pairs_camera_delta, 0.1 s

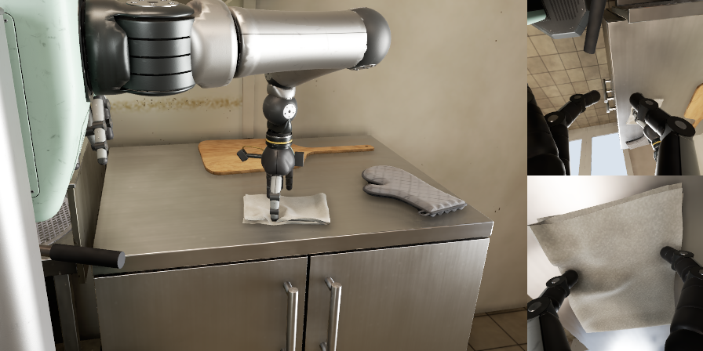R 31 67 1198, -2 92 38, 11 -38 92, 126, tips 0 -56 145, 23 62 147, 0 94 136, -23 95 135. L -281 -65 890, 15 84 51, -6 -51 86, 36, tips 0 28 145, 23 -102 130, 0 -26 147, -23 -103 129. Camera 521, 2 -93 -37

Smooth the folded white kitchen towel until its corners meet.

R: position x=+1 y=+1 z=+0 rotation rx=+0.4 ry=+0.1 rz=-0.2 grip=-1 thumb thumb_x=+0 thumb_y=+0 thumb_z=+0 index index_x=+0 index_y=+2 index_z=+0 middle middle_x=+0 middle_y=+0 middle_z=+0 ring ring_x=+0 ring_y=-1 ring_z=+0 | L: position x=+0 y=+0 z=+0 grip=+1 thumb thumb_x=+0 thumb_y=+0 thumb_z=+0 index index_x=+0 index_y=-1 index_z=-1 middle middle_x=+0 middle_y=+0 middle_z=+0 ring ring_x=+0 ring_y=+0 ring_z=+0
